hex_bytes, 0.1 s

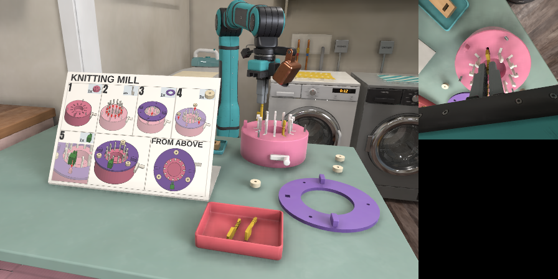R 165 227 959, 0 100 0, 65 0 76, 5. Camera 399, 0 35 94, 100 -1 0

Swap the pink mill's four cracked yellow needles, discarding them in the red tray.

7D37CB75A8027EB83DFFD
